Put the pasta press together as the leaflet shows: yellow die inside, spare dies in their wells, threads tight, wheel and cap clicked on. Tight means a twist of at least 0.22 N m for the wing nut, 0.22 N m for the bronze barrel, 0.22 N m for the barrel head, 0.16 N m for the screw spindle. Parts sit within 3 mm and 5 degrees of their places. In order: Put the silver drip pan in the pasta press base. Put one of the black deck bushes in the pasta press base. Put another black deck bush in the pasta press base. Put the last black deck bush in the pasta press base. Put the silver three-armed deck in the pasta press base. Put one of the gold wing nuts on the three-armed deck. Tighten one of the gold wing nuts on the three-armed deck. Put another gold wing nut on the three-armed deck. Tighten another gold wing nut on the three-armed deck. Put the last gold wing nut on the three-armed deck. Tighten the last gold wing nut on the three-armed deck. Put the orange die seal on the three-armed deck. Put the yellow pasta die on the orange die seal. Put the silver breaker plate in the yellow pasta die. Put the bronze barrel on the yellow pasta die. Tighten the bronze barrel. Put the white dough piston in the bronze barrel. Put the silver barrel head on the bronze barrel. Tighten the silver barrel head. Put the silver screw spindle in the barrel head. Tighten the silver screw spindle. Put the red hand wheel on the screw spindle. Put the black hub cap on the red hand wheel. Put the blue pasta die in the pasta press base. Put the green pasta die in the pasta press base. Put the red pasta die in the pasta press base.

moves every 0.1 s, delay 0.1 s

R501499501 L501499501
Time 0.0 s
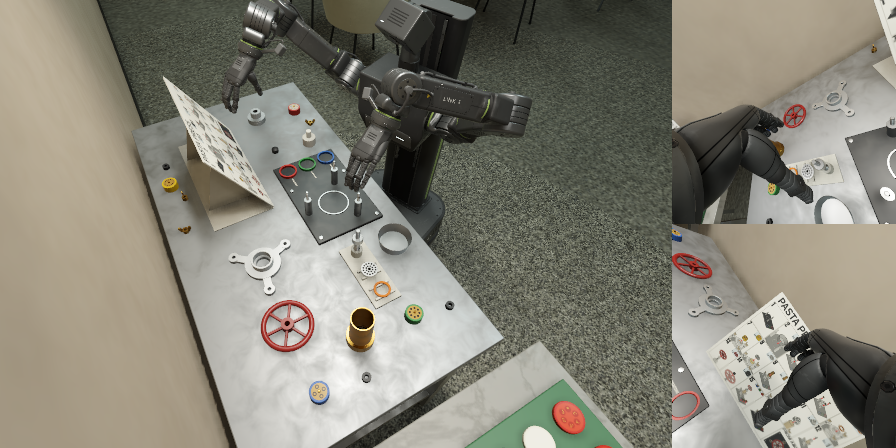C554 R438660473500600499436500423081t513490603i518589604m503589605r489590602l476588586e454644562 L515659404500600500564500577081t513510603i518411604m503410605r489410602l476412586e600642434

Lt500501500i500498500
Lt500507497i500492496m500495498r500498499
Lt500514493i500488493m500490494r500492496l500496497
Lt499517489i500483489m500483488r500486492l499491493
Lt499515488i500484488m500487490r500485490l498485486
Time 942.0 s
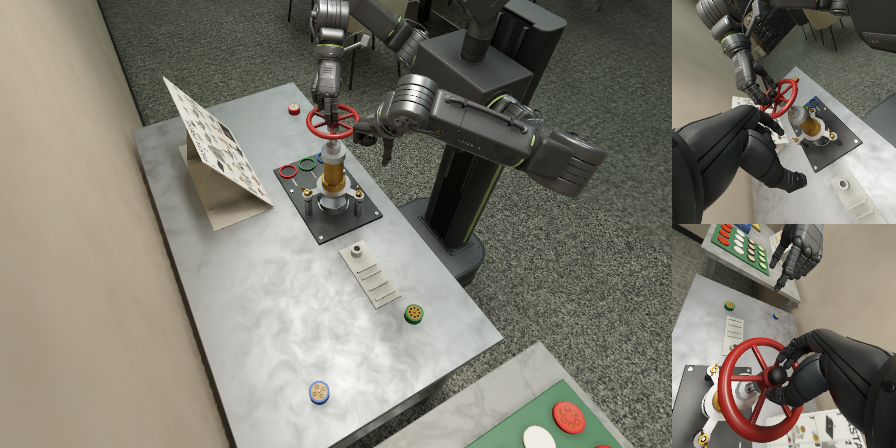C554 R498644439501600500489500401036t512515605i520563605m506563606r492535550l482533545e497608536 L520637398499600500551500414040t512497604i512425605m505463562r491466555l482467550e599618369

Ri500499500r500499504
R500497501i500499500r500500502
R501493501r500500501
R501486501r500500501
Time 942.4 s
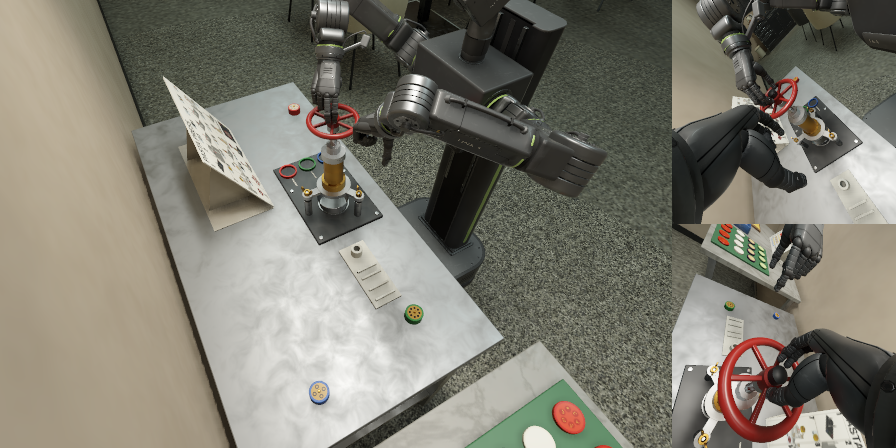C554 R498644439501600500489501401036t512515605i520564605m506564606r492534555l482532549e497608536 L520637398499600500551500414040t512497604i512425605m505463562r491466555l482467550e599618369

R501479500499502501500l501500501
R501475500499506501500t500495500i500505500m499504500
R500474499499511501500
R499475498499515500500t500496500
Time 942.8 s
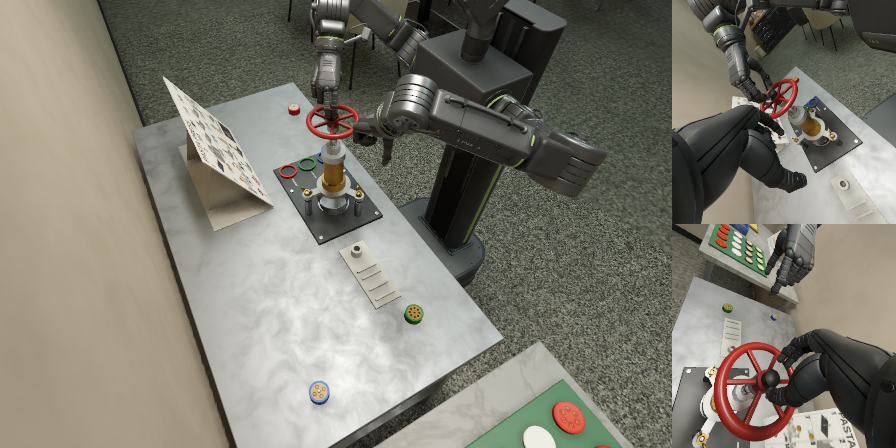C554 R498638439500600500485500401040t512513605i520566605m505566606r492534556l482532550e499605536 L520637398499600500551500414040t512497604i512425605m505463562r491466555l482467550e599618369

R499478498500516500500t500494500i500506500m500506500
R500482499500515500500t500496500i500504500m500504500e514484495
R500486500500512500500t500492500i500508500m500509500e512486496
R501490500500508500500t500493500i500506500
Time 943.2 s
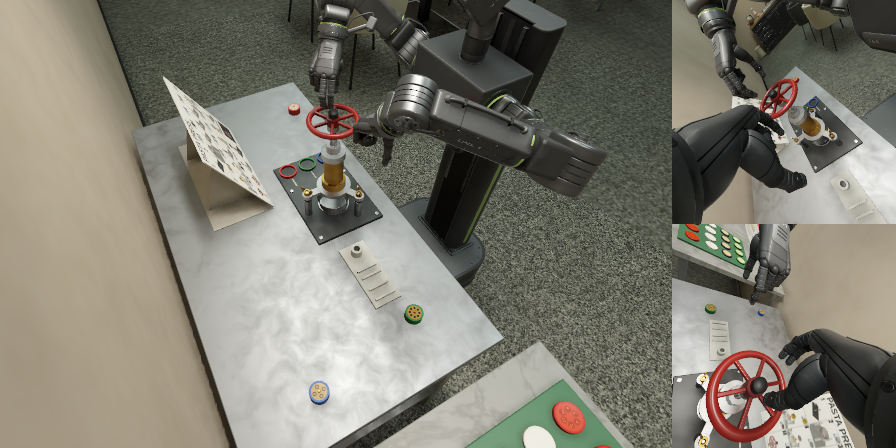C554 R497631438500600500469500405052t512507605i520572605m505571606r492534556l483532550e503601534 L520637398499600500551500414040t512497604i512425605m505463562r491466555l482467550e599618369

hold
hold
R500498501
hold
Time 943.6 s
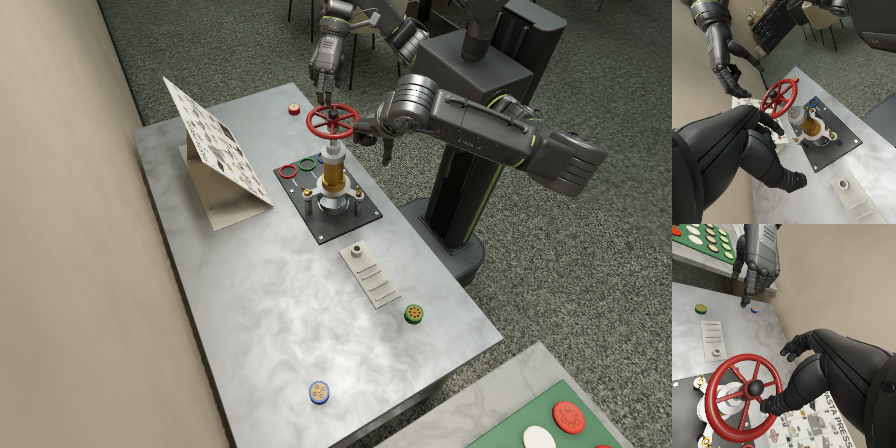C554 R497629438501600500464500407064t512501605i520577605m505577606r492534556l483532550e504599534 L520637398499600500551500414040t512497604i512425605m505463562r491466555l482467550e599617369

hold
hold
B500504499
B499512497
B497522494
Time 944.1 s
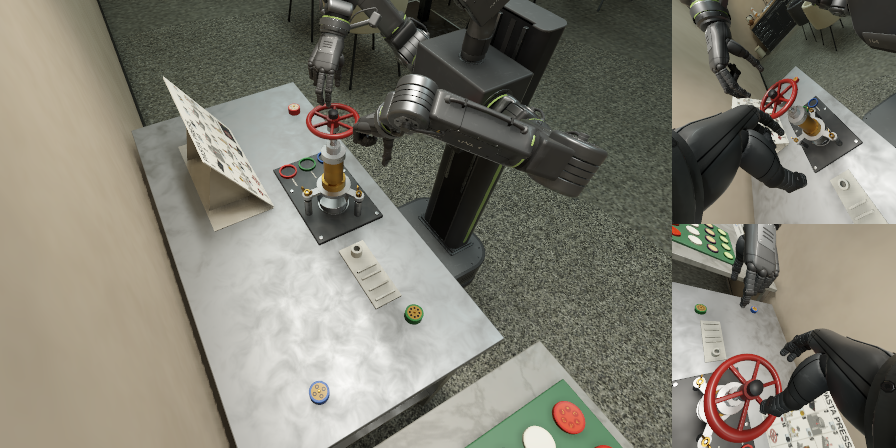C554 R497629438501600500464500407064t512501605i520577605m505577606r492534556l483532550e504599533 L520637398499600500551500414040t512497604i512425605m505463562r491466555l482467550e599617368

B496531492
R504499497500501501500 B495540490
B495548488
B494554486
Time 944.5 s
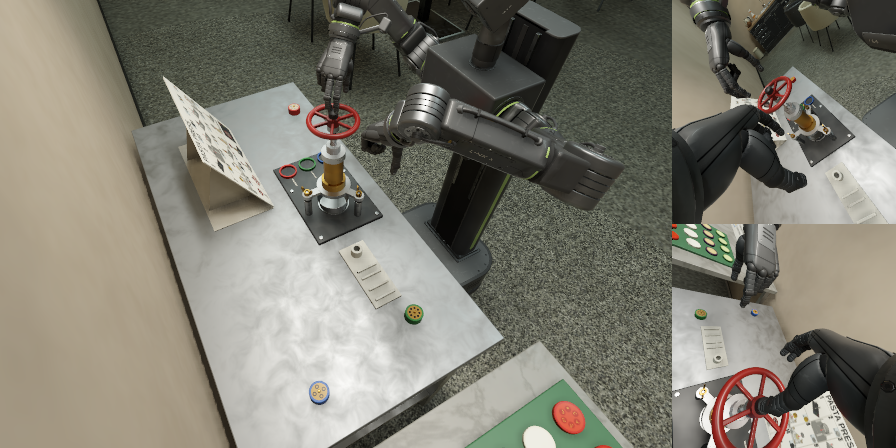C554 R503629430500600499462500407064t512501605i520577605m505577606r492534556l483532550e512599526 L525637390499600500549500413040t512497604i512425605m505463562r491466555l482467550e604617359

R502500499500500500500 B494560485
B493565484
B493568483
B493569482
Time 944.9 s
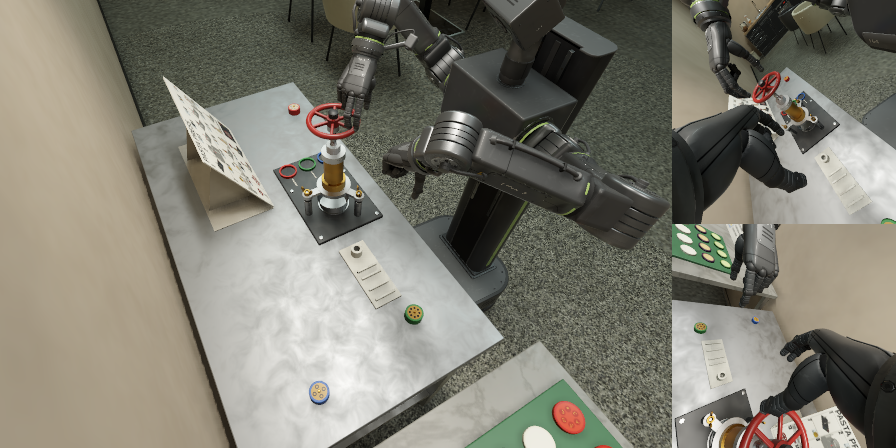C554 R514629414500600499458499409064t512501605i520577605m505577606r492534556l483532550e528599509 L534637374500600500546500411040t512497604i512425605m505463562r491466555l482467550e612617339

B493570482
B493569483
B493566484
B493562484
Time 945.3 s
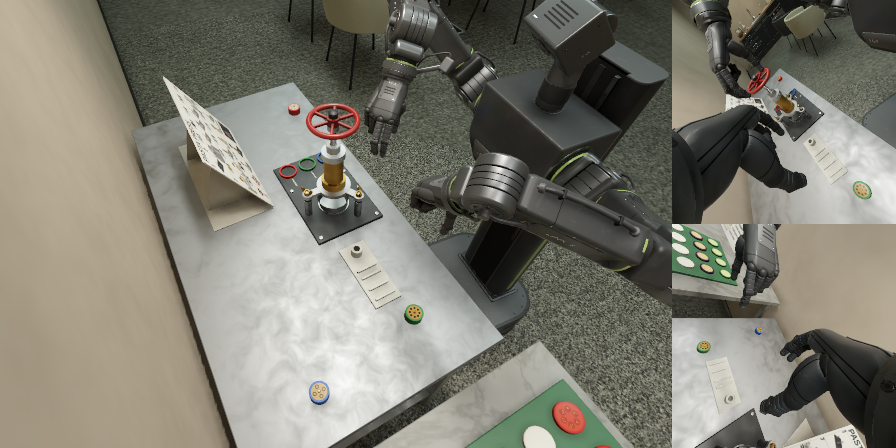C554 R527629395500600499453500412064t512501605i520577605m505577606r492534556l483532550e545599489 L545637353499600500541500409040t512497604i512425605m505463562r491466555l482467550e620617315

B494557485
B495551487
B495543489
B496535491
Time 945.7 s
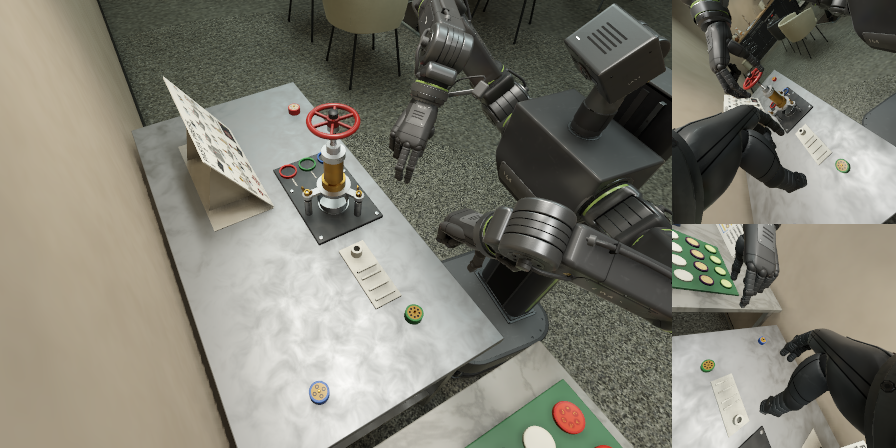C554 R538629376500600500449500414064t512501605i520577605m505577606r492534556l483532550e561599469 L554637334499600500537500407040t512497604i512425605m505463562r491466555l482467550e627617291

B497526494
B498517496
hold
hold
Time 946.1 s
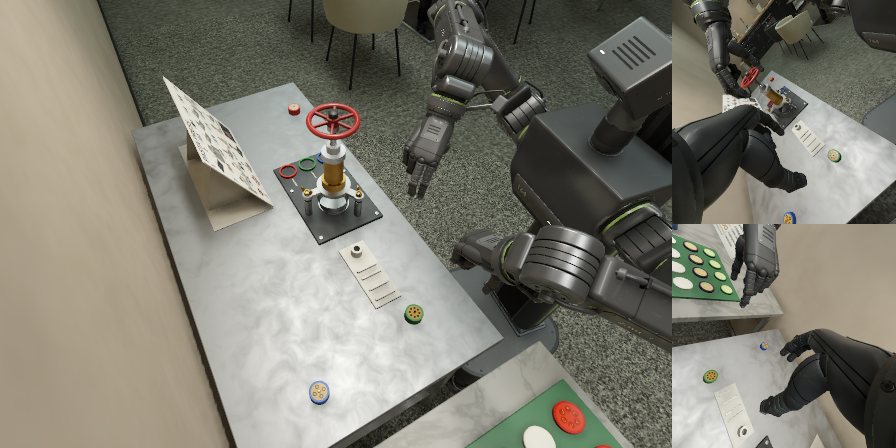C554 R541629369500600500448500415064t512501605i520577605m505577606r492534556l483532550e565599463 L557638326499600500535501406040t512497604i512425605m505463562r491466555l482467550e629617284

hold
hold
hold
hold
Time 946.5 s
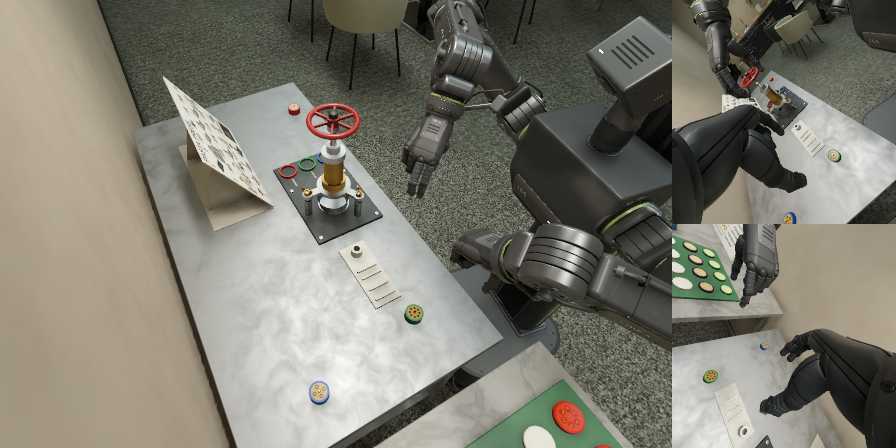C554 R541629370500600499448499415064t512501605i520577605m505577606r492534556l483532550e565599463 L556637327499600500535500406040t512497604i512425605m505463562r491466555l482467550e629617284

hold
hold
hold
Lt500502501i501498501m500500504
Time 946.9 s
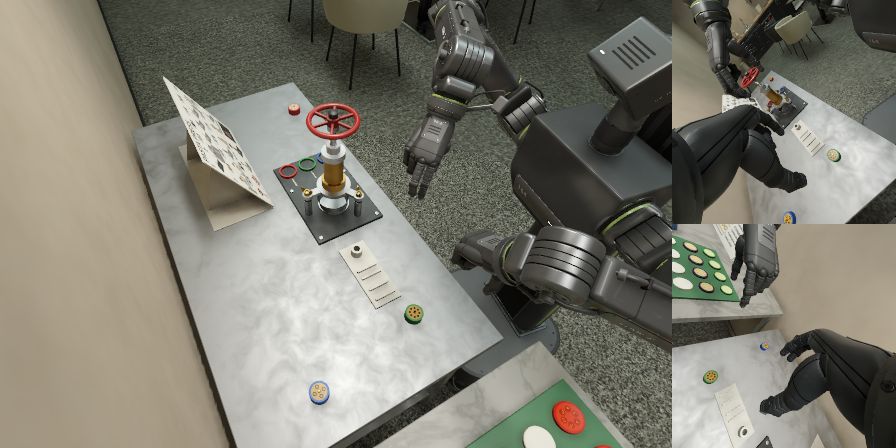C554 R541629370500600499448500415064t512501605i520577605m505577606r492534556l483532550e565599463 L557637327499600500535500406040t512497604i512425605m505463562r491466555l482467550e629617284

Lt500506501i503493501m499497519
Lt501510500i505489500m499478536
Lt501511498i505490499m499456537
Li505494498m501455523
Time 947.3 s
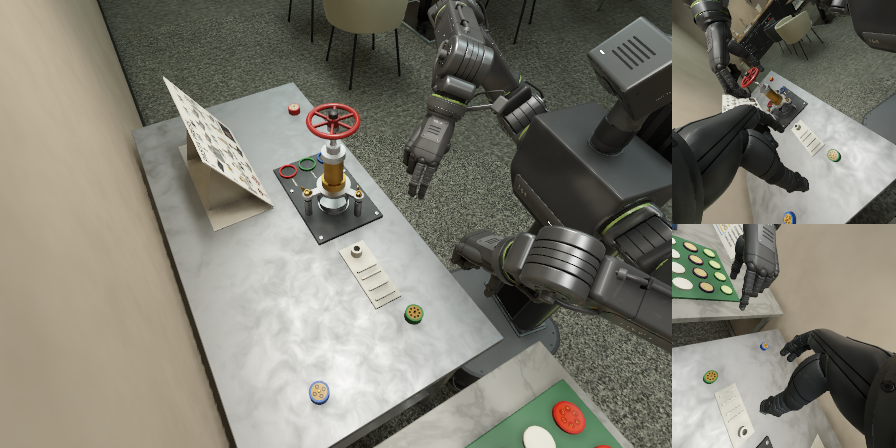C554 R541629370500600499448500415064t512501605i520577605m505577606r492534556l483532550e565599463 L557637327499600500535500406051t512503605i515417606m504460582r491466555l482467550e629617284

Lm501466507
Lm501484500
hold
hold
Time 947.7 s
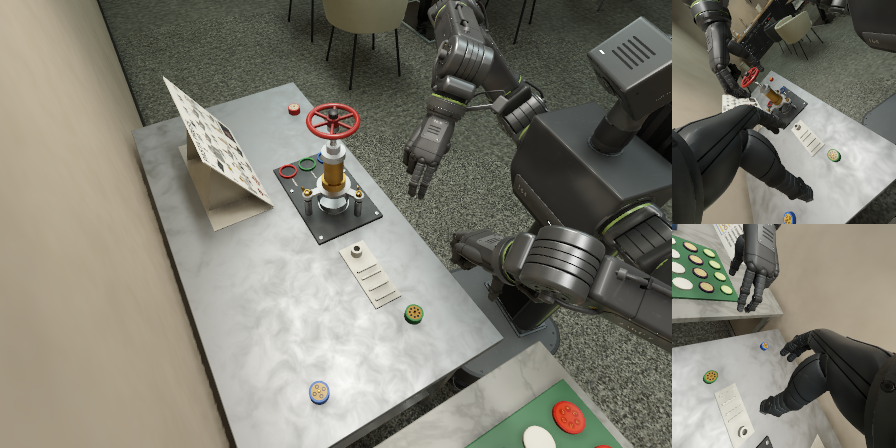C554 R541629370500600499448500415064t512501605i520577605m505577606r492534556l483532550e565599463 L557637327499600500535500406081t513510603i520414605m505413605r491466555l482467550e629617284

hold
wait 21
R502507498500501500500 L497503499500497500500
R503516495500502500500 L492507496500493500500i500498499m500501500
R505527490500504500500 L485512492500488500500
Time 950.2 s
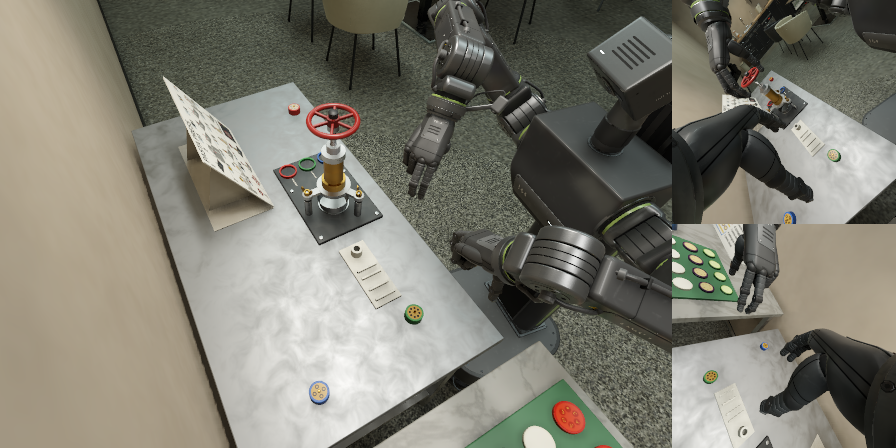C554 R541629370500600499448499415064t512501605i520577605m505577606r492534556l483532550e565599463 L556638327499600500536500407081t513510603i520414605m505411605r491466555l482467550e629617284

R506535488500505500500i500501500 L481516488500484500500t500499501i500499500
R508543485500506500500e498499486 L477519486500481500500i500498499m500501500
R509547485500506500500e499498483 L475521484500479501500t500498501m500501500
R509550484500507500500 L473522484500478501500m500501500
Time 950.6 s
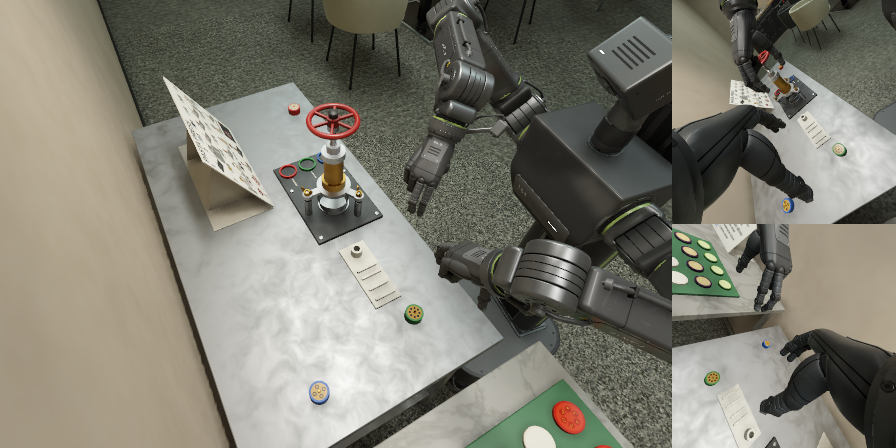C554 R543641365500600500443500418065t512501605i520578605m505577606r492534556l483532550e564599459 L550643323500600500552500414081t513509604i520414605m505412605r491466555l482467550e628619283

R509551484500507500500 L473523484500477501500i501500500m500501500
R508552484499507500500 L474523485500477501500i500501500m500501500e494500502
R507552485499506500500m500501500 L474523486500477501500t500499500
R507552485499506500500e497502468 L474522486499477501500m500501500
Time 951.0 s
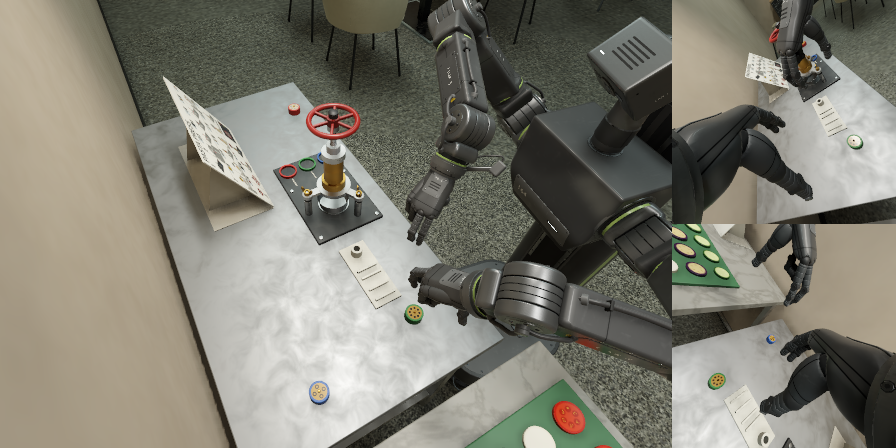C554 R545655360500600500437500422065t512501605i520578605m505577606r492534556l483532550e564599453 L542650318500600501569500427081t513508604i520414605m505413605r491466555l482467550e627620283

R507552486500505500500e497504465 L473522486499477501500t500499500i500501500m500502500
R507552487500504500500e493510466 L472522486499478500500
R506552488500504500500e483522470 L472523487500478500500t500499500
R506552488e475534474 L471523487500478501500m500501500
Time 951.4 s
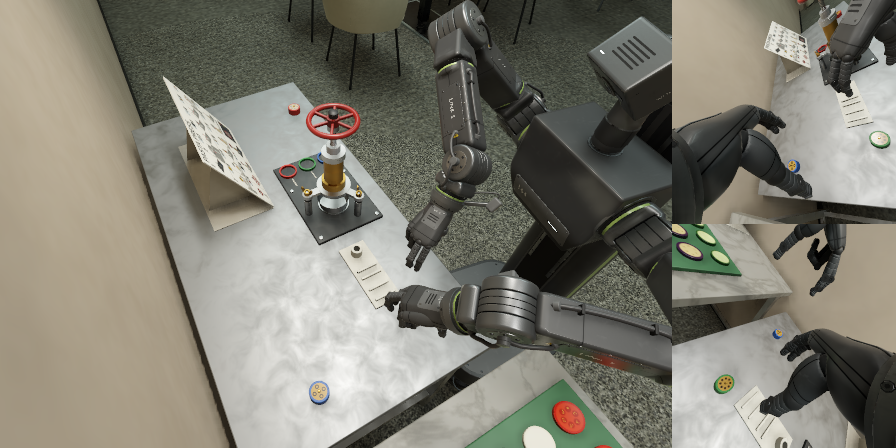C554 R547672355500600500433500426065t512501605i520578605m505578606r492534556l483532550e562600443 L533657313500600500585500447080t513507604i520415605m505415605r491466555l482467550e624619285

R505552488499503500500e470545477 L472523487500477501500t500499500i500501500m500501500
R506553488499503500500e469553479 L472522486499477501500e480504508
R505553488499504500500e471557480 L472522485499477501500t500499500i500501500m500501500e478509507
R505554489e475557480 L472523484499477501500m500501500e477511507
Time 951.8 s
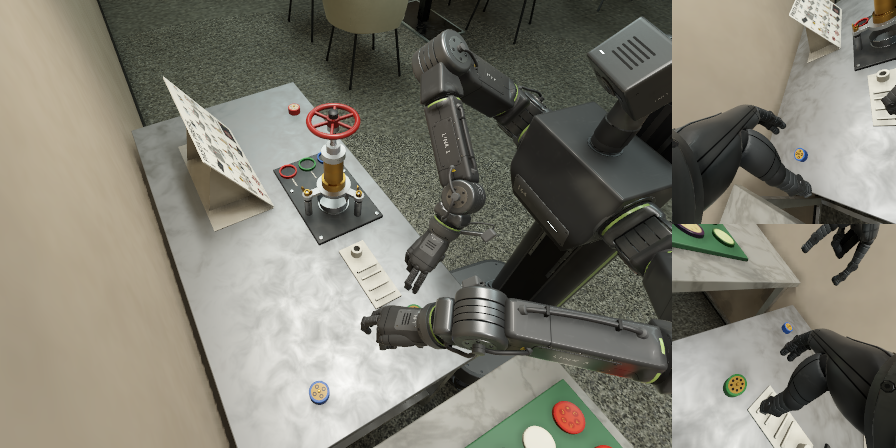C554 R548689351501600500430500428065t512501605i520578605m505578606r492534556l483532550e554612435 L524664309500600501595500469078t513506604i520416605m505416605r491466555l482467550e619619287

R504554490500503501500e479558482 L472525483500477501500t499498500i500501500m500502500e476511508
R503549494e484551486 L471528484500477501500e473513510
R502543497t500499500i500501500e489541489 L471532486500478500500i500501500e470518511
R501534499e493532494 L470537489499479501500e468520514
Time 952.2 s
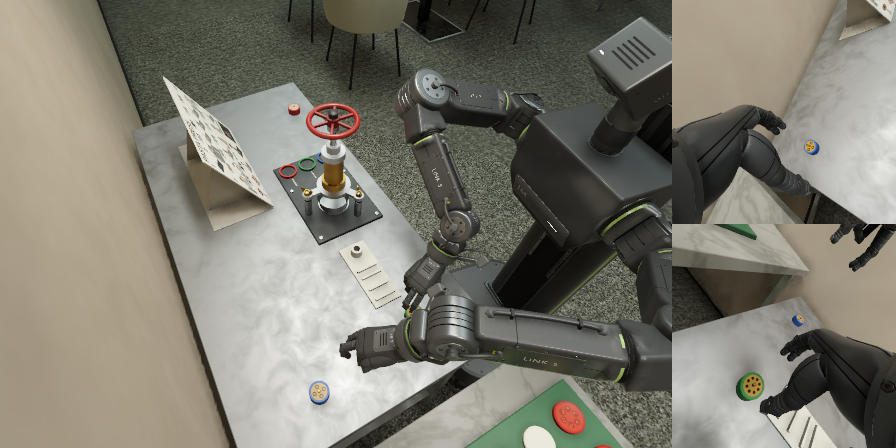C554 R549706347500600500428500431065t512501605i520578605m505578606r492534556l483532550e547629430 L515672303500600501600500493074t513504604i520417605m505417605r491466555l482467550e612622290

R501526500499500500500e495526497 L470541492499481501500t500499500i500501500m500501500e466524516
R500516501e496518500 L470543496499483501500e466525518
L471544499499484501500t500498500i500502500e466529519
L472545501499485501500t500499500m500501500
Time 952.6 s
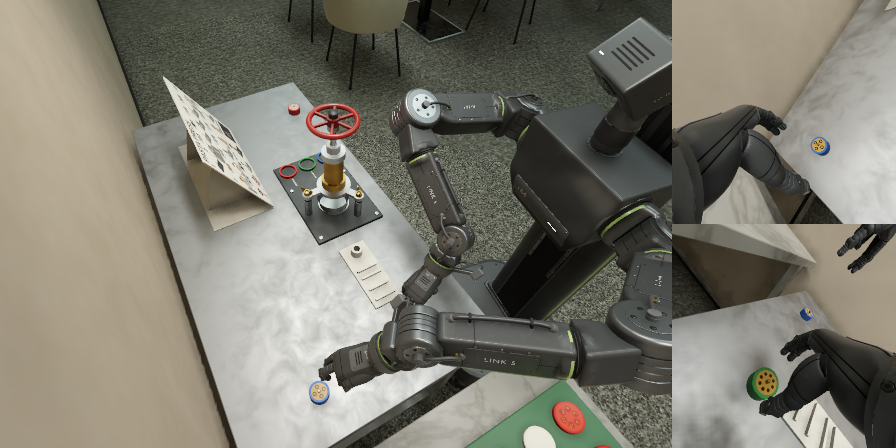C554 R549716347500600500428500431066t512500605i520579605m505578606r492534556l483532550e545638428 L505685300500600501599500514072t512503604i520418605m505418605r491466555l482467550e602629294

L473546501499485501500t500498500
L474546501499486501500t500499500m500502500
L475546502500487501500i500501500
L480544502500490501500
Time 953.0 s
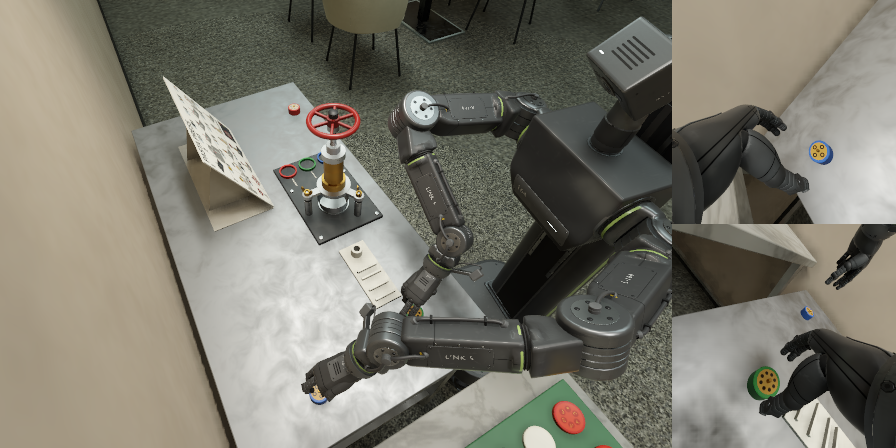C554 R549716347500600499428500431066t512500605i520579605m505578606r492534556l483532550e544639428 L495701300500600500595500532069t512501604i520420605m505420605r491466555l482467550e590641303

L487540502500493500500t500499500i500501500m500501500
L494533502499496500500m500501500
L498525501
L500516501
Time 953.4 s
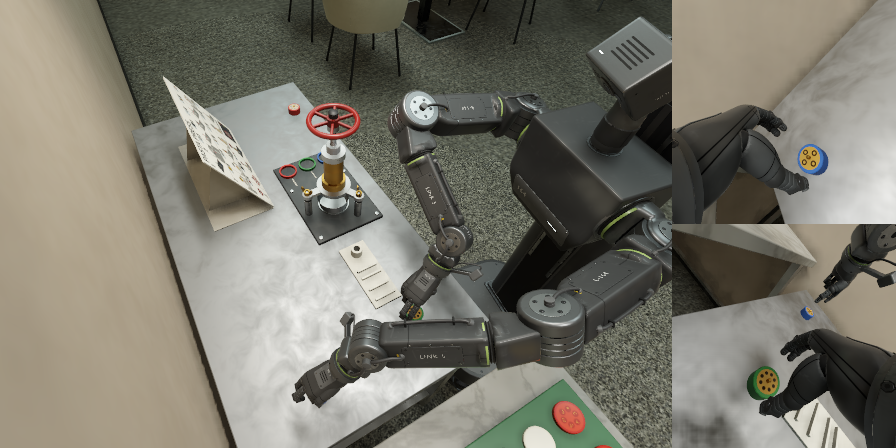C554 R549716347500600499428500431066t512500605i520579605m505578606r492534556l483532550e544639428 L491712300500600501592500539067t512500604i520421605m505421605r491466555l482467550e586649308

hold
hold
hold
hold
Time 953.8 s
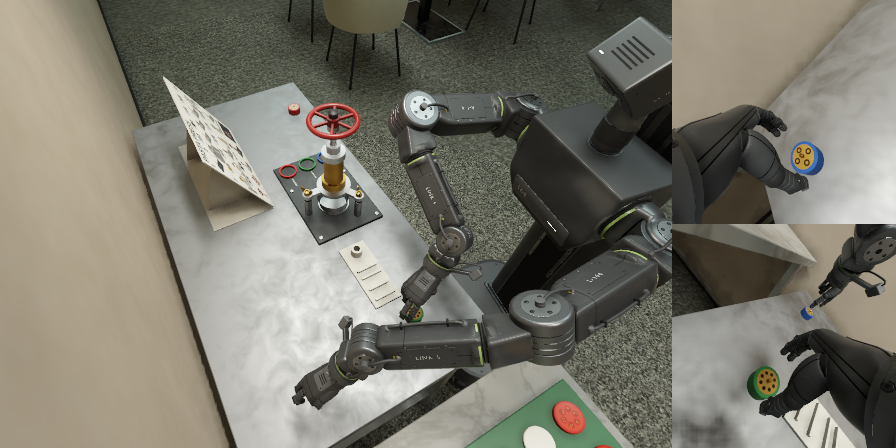C554 R549716347500600499428500431066t512500605i520579605m505578606r492534556l483532550e544639428 L491716300500600500592500539067t512500604i520421605m505421605r491466555l482467550e585652309

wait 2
L502499502
hold
L502498502
L501498502
hold
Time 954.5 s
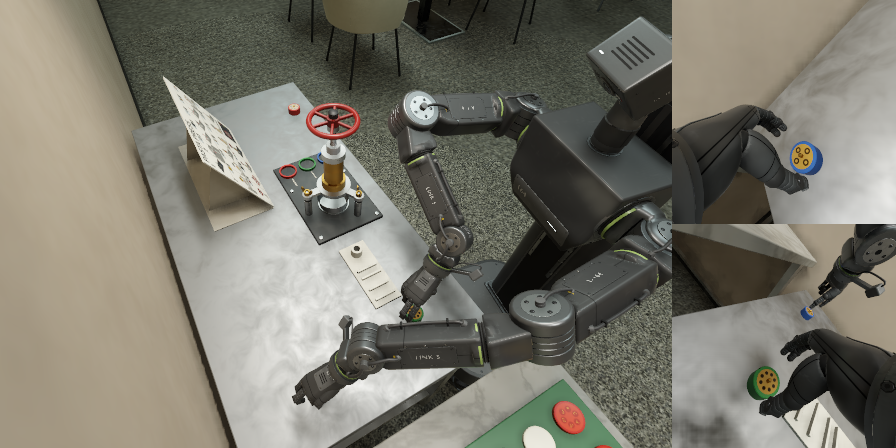C554 R549716347500600499428500431066t512500605i520579605m505578606r492534556l483532550e544639428 L491717300500600500592500539067t512500604i520421605m505421605r491466555l482467550e585652309

hold
hold
R500502501t500499500 L502503501i500501500m500501500
R500505501t501504500i500498500m500498499r500500499l500500499 L502506501t500499500
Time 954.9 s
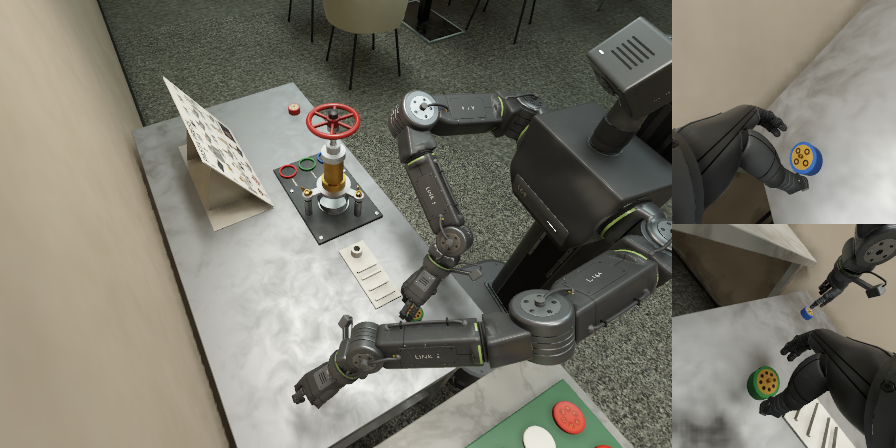C554 R549716347500600499428500431066t512500605i520579605m505578606r492534556l483532550e544639428 L491716300500600500592500539067t512500604i520421605m505421605r491466555l482467550e585652309

R499509501t500501500i500499500m500499500r500500499l500501500 L502510501500499501500
R498512501500501500500t500504500i500498500m500498500e497516501 L501512501i500501500m500501500
R499514501t500499500i499500500m500501500r500500501 L501515502
R500516501i499500500m501500500r500500501 L501516502t500499500
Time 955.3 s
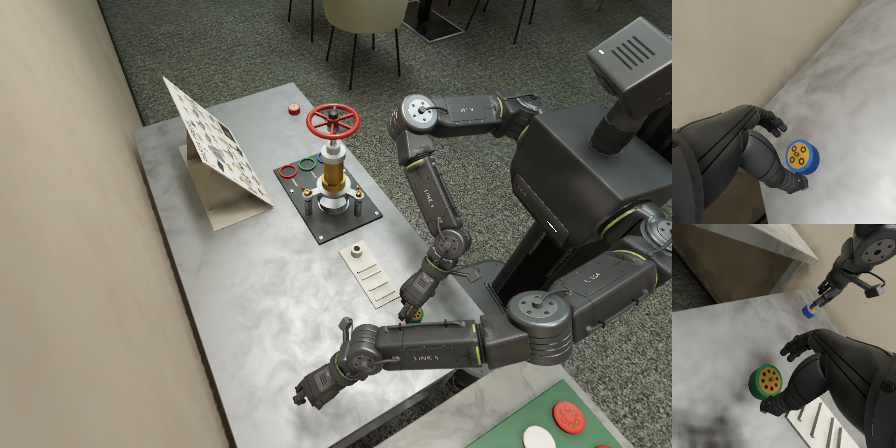C554 R549719347500600499428500431062t512502605i520577605m505577605r492534555l482533550e544641428 L491720300499600500592501540065t512499604i520422605m505422605r491466555l482467550e585653310

R501516501t500499500i500499500 L502516502
R501514500t500499500i501500500l500499500e498518501 L502514501i500501500m500501500
R501511500t500504500i500498500m500497500r500500499 L502510501
R501508500t500501500i500499500m499500500r500500499 L502508501
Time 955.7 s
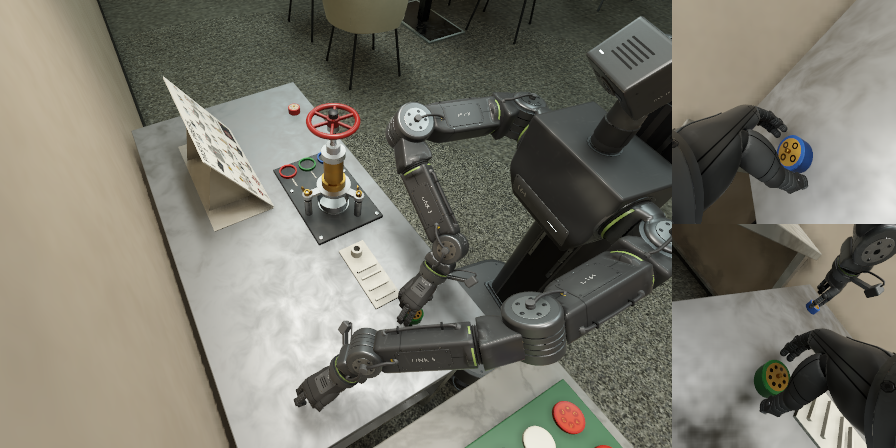C554 R548724347500600499427500431064t512501605i520577605m506577605r492534556l482533550e544646428 L491725300499600500592501540063t513498604i519423605m505423605r491466555l482467550e584657311

R501505501t500504500i500498500m499498500
Rt500499500i500501500m500501500r500500501
Ri500501500r500500501
hold
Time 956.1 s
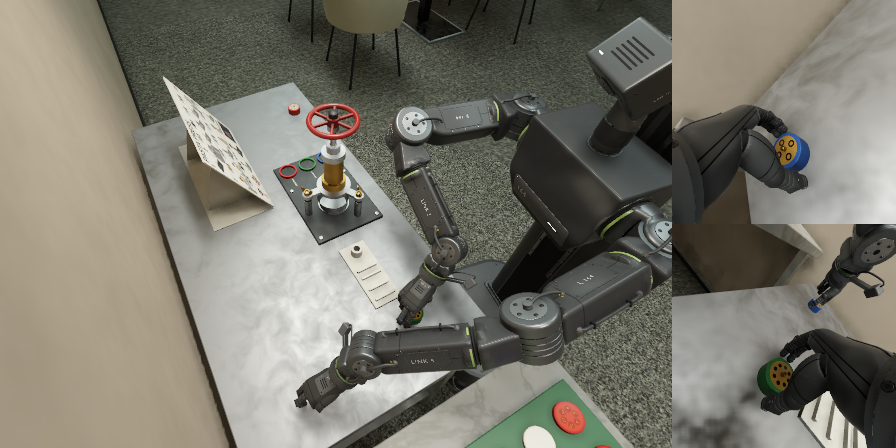C554 R549726347500600499427500431061t512503605i520576605m505576605r492534556l482532550e543649428 L491727300499600500592501540063t513498604i519423605m505423605r491466555l482467550e584658311

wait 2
Rt500504500i500495500m500494500 Lt500493500i500507500m500506500
Rt500510500i500489500m500489500 Lt500488500i500513500m500511500
Rt500510500i500488500m500488500 Lt500487500i500514500m500512500
Rt500510500i500488500m500488500 Lt500488500i500511500m500512500
Rt500497500i500495500m500495500 Lt500497500i500501500m500501500
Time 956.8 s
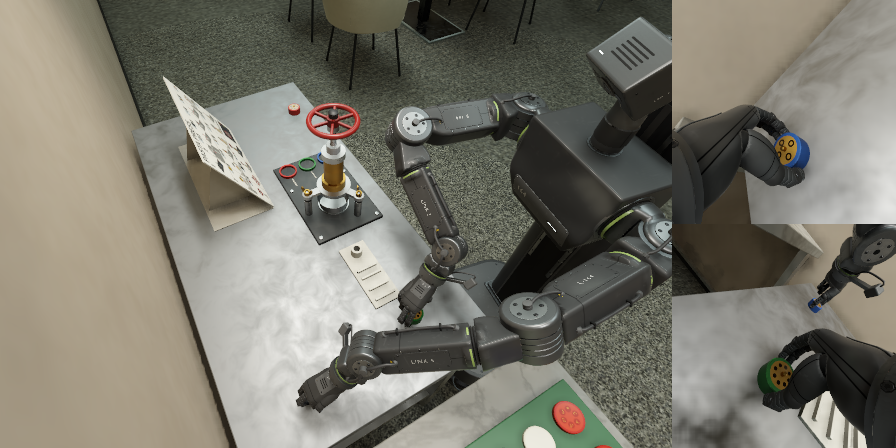C554 R549726347500600499427500431045t512510605i520567605m506567605r492534556l482532550e543649428 L491727300499600500592501540043t513489604i520434605m505432605r491466555l482467550e584658311

Rt500502499i500499499m500499499r500500499 Lt501489499i500504500m500501499r500500498l500500498
Rt501512498i499497499m500497498r500500498l500501498 Lt502482497i499507499m500504498
Rt502522497i499495499m499495498r500500497l501500498 Lt502481497i499509499m500507498r500500498l501500498
Rt502520497i499492499m499493498l501500498 Lt502480496i499513498m500510498r500500498l501500498
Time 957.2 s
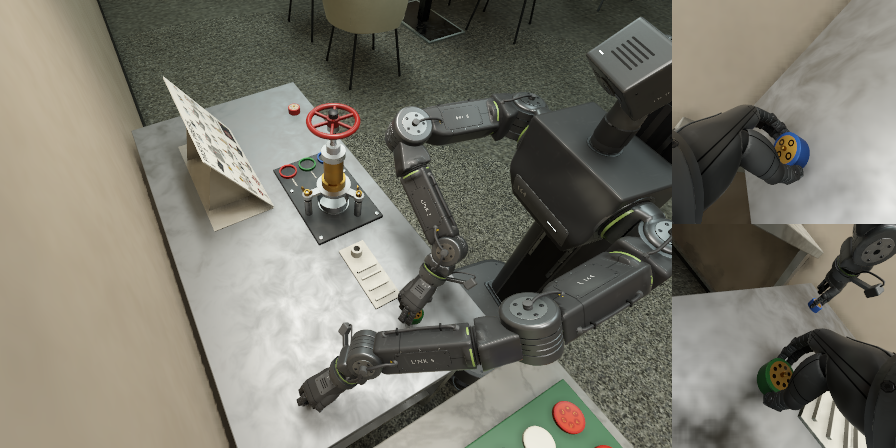C554 R549726347500600499427500431042t512510604i520564605m506564605r492534555l482533550e543649428 L491727300499600500592501540040t513487605i520434605m505434605r491466554l482467549e584658311

Rt501520496i499489498m500489497r500500498l501500498 Lr500500498
Ri499488498r500500498l500500498 Lr500500498l500500498
Rr500500498l500500498 Lr500500498l500500498
Rr500500498l500500498
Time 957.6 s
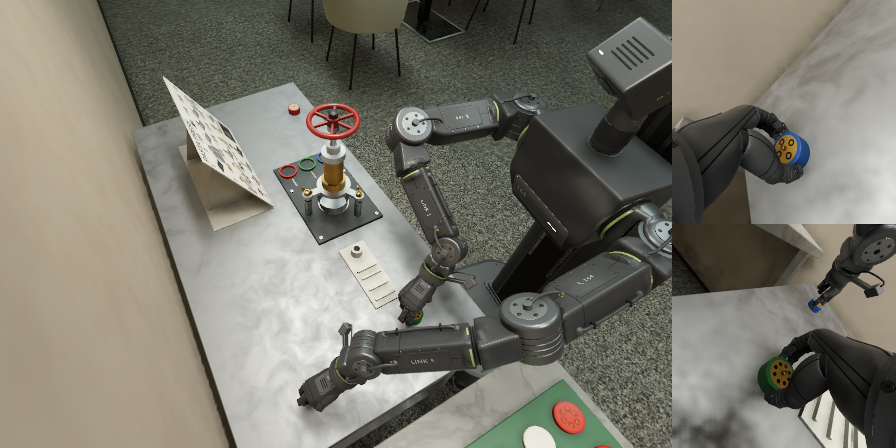C554 R549726347500600499427500431039t513512604i520565605m505564605r492534552l483533547e543649428 L491727300499600500592501540039t513486605i520435605m505435605r491466552l483467547e584658311

Lr500500498l500500498
Rt501520496r500500498l500500498
Lr500499498l500499498
hold
Rr500501498l500501499
R500498501 L502497502
R501490501 L502489502r500499499l500499500
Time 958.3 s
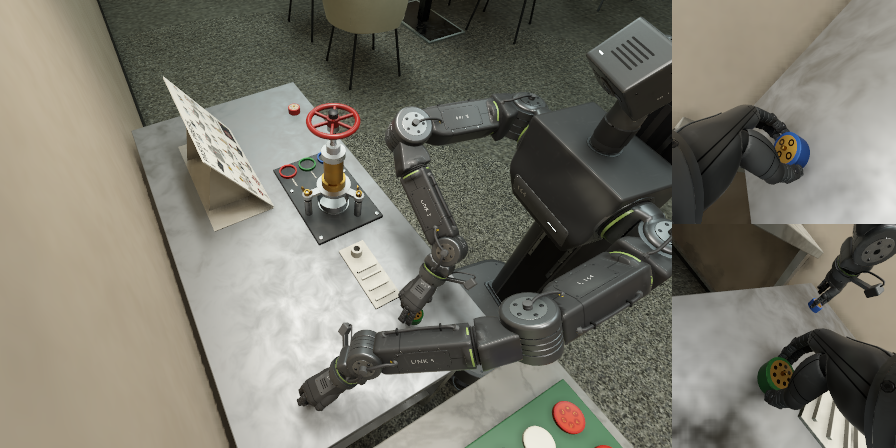C554 R549726347500600499427500431039t512512604i520564605m506564605r492534549l482533544e543649428 L491727300499600500592501540039t513486605i520435605m505435605r492465548l482466543e584658311

R501479501 L502479502
R501465502 L504464503500501500500
R500454504500499500500r499501499l500501499e501469510 L508454504e508468487
R499446508e502463517 L517447507500503500500e517462477
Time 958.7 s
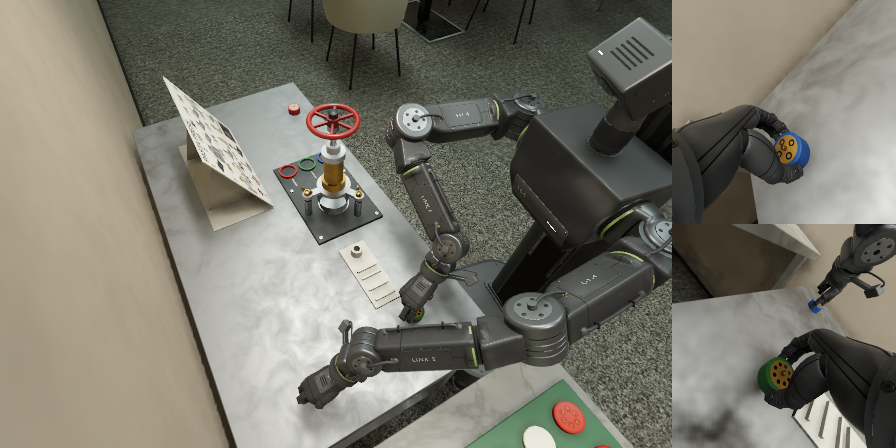C554 R549721347500600499427500431039t512512604i520564605m506564605r492534548l482534543e543646429 L491722301499600500592501540039t513487605i520435605m505435605r492464548l482465543e585655310

R498442513500498500500e503461523 L526446511500505500500
R498441518500497500500e503463529 L535447514500507500500
R497439521500496500500e505464533 L539448516500508499500
R496439523500496500500e506466535 L542449517501508499500
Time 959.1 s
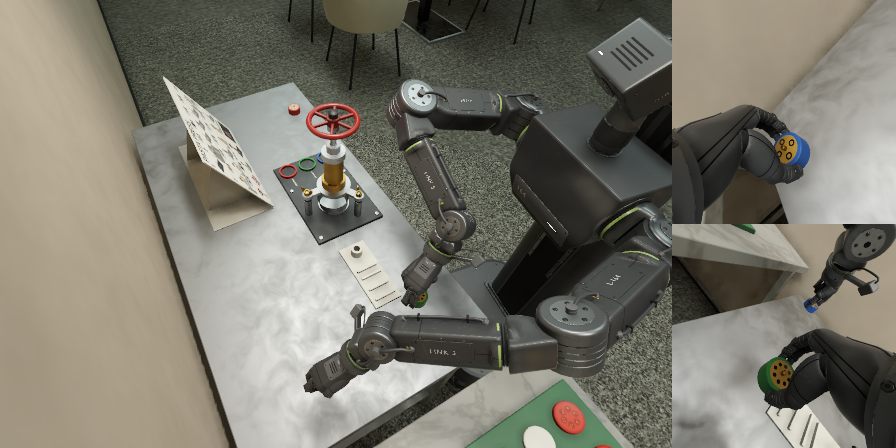C554 R548704350500600499428500430039t512512604i520564605m506563605r491535547l482535542e544635435 L497706303498600499593502536039t513487605i520435605m505435605r492464548l482465543e592641301

R495440524500496500500e508469536 L542451517501509499500
R494439524500496500500e509472536 L543451517501509499500
R494440524e511475536 L543452518500509499500
R495439524501496500500e512477534 L543452520500509499500
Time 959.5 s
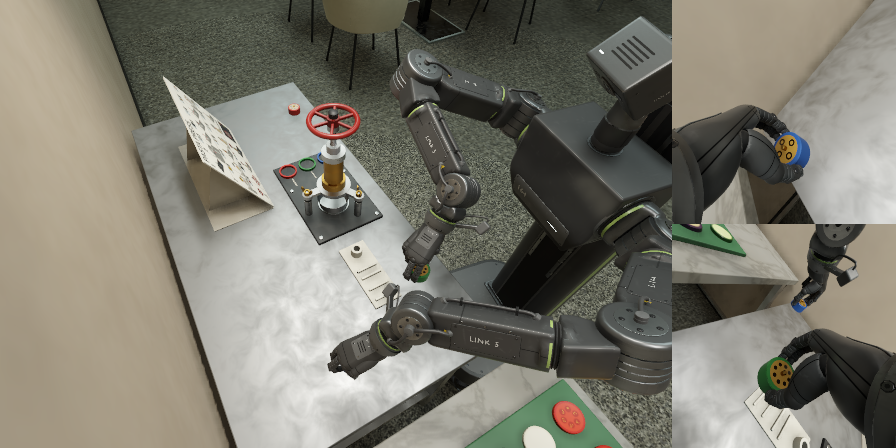C554 R546685357500600499432499427039t512512604i520564605m506563605r491535547l482535542e546624447 L509690308498600500596502528039t513487605i520435605m505435605r492464548l482465543e604629293

R497440524501496500500e513480532 L543453521500509499500
R496440524500496500500e513482530 L542452520501509499500
R496441524500496500500 L543452519501509499500
R494442524500496500500 L542452518500509499500
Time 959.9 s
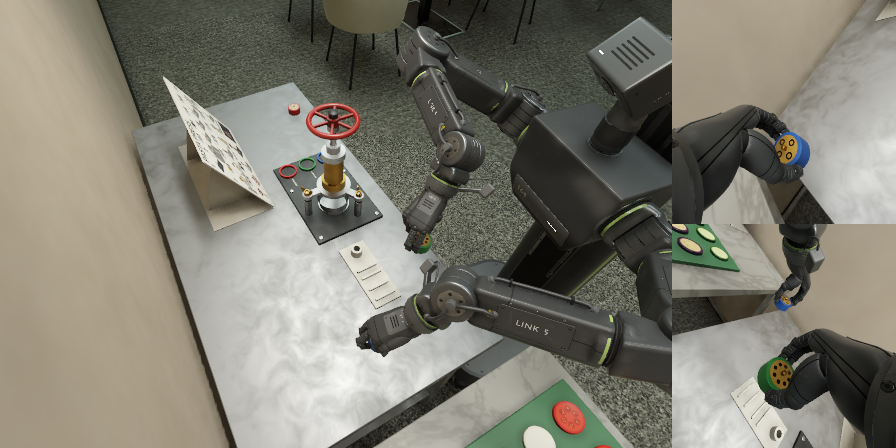C554 R545667364500600499435499424039t512512604i520564605m506563605r491535547l482535542e550617458 L523676314498600500598502518039t513487605i520435605m505435605r492464548l482465543e615622288

R494442524 L543451518500509499500
R495443524500496500500e512488520 L542452518500509499500
R495443523e517482518 L543452518500509499500
R496447521500496500500e519479515 L542452519500509499500
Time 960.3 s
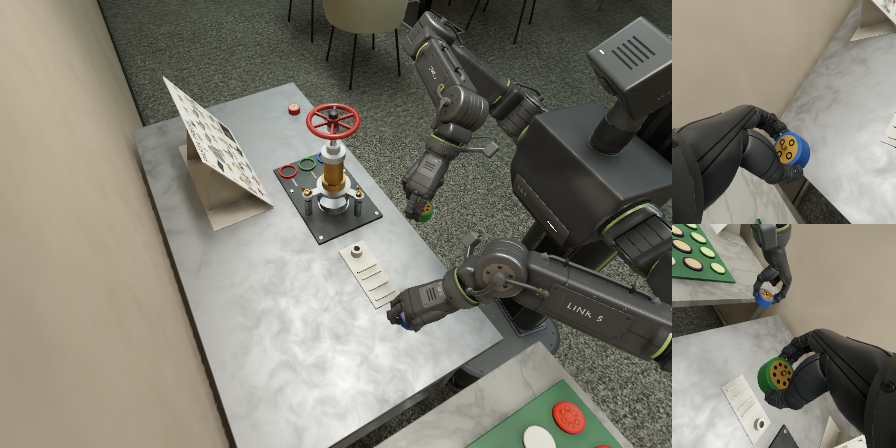C554 R543649372500600499437499422039t512512604i520564605m506563605r491535547l482535542e554613466 L536661319498600500600502509039t513487605i520435605m505435605r492464548l482465543e626618285

R496452519e521478512 L543452518500509499500e528487500
R497461515500497500500e516483508 L543451517500509499500e527487501
R497471512e511489505 L542452516500509499500e526489502
R499482508 L539455515501508499500
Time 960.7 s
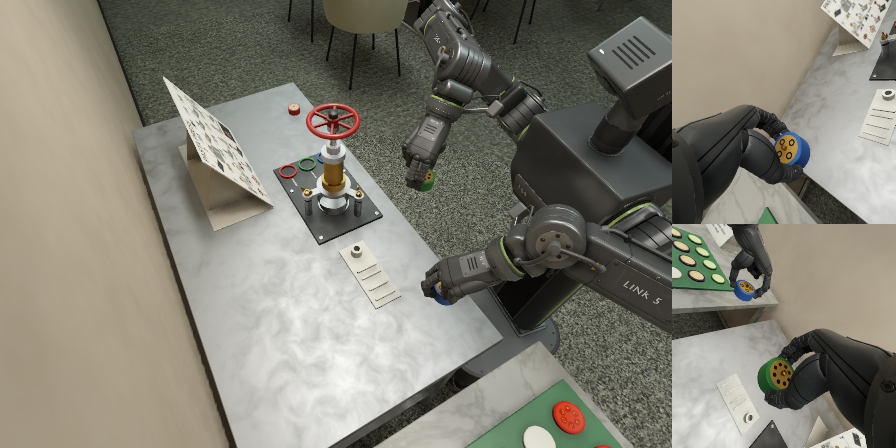C554 R541633378500600499440499420039t512512604i520564605m506563605r491535547l482535542e560607471 L549646324498600500600502499039t513487605i520435605m505435605r492464548l482465543e636614284

L535461514501507499500
R500496502 L528468512500506499500
L521476510500504499500
L513485507
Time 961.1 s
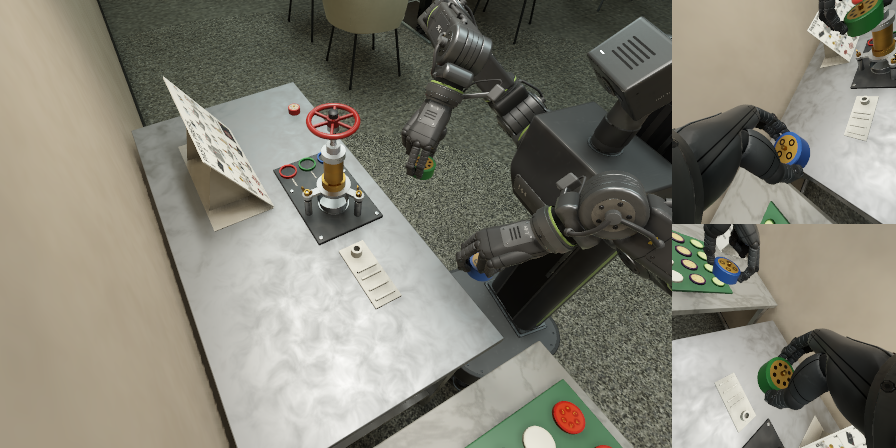C554 R541629380500600499441499419039t512512604i520564605m506563605r491535547l482535542e562605471 L560633328498600500600502492039t513487605i520435605m505435605r492464548l482465543e643612284

hold
hold
hold
hold
